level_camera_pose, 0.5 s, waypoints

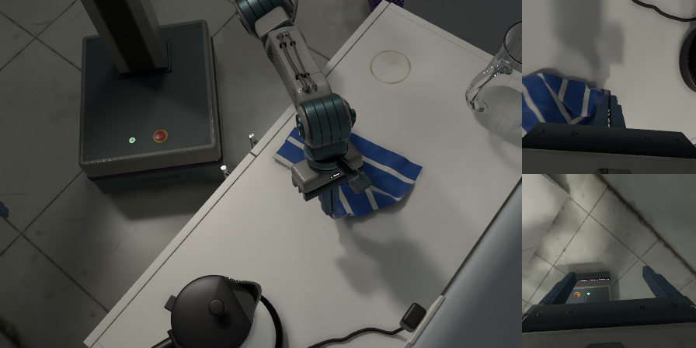R -701 1090 430, 0 100 0, -99 0 -10, 110. L 33 968 379, 4 96 -28, -88 -10 -47, 2. Camera 1839, -8 91 42, 100 9 0
R325772358500600500401500490110 L508742345504596472412490453002

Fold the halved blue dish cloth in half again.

R325772358500600500401500489110 L507743344504596473411492455000
